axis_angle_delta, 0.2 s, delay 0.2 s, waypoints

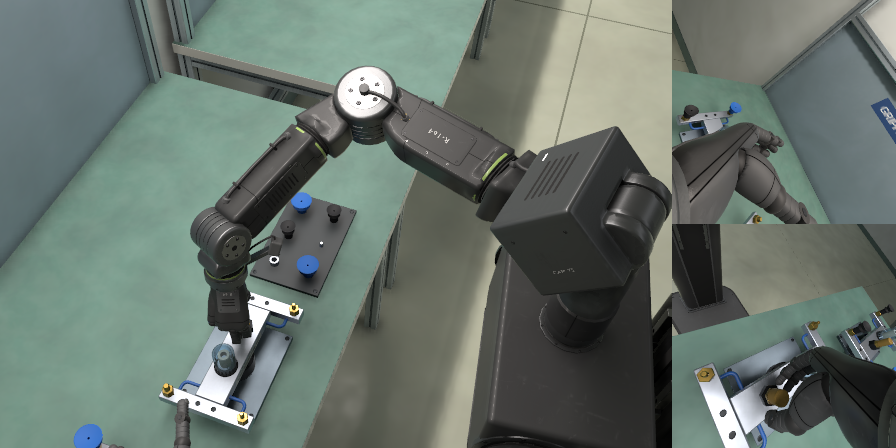R 501 -106 926, 10 -39 -91, -25 88 -40, 30, tips 12 18 105, 20 60 105, 5 60 105, -9 34 55, -18 33 50. L 501 180 1135, 63 -77 -6, -69 -60 41, 81, tips 13 10 103, 18 -89 104, 3 -89 105, -11 -90 102, -24 -88 86. Base. Camera 219 430 1942, 14 -59 -79, -97 -24 1

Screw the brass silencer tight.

right position: 0.0 -0.1 0.0; rotation: 0.00 -0.01 1.00 59.4; gripper: 2.9; thumb: 0.0 0.0 0.0; index: 0.0 -0.1 0.0; ring: 0.0 0.0 0.0; little: 0.0 0.0 -0.1
left position: 0.0 0.0 0.0; rotation: 0.71 0.11 -0.70 0.6
base: 0.1 0.1 0.0
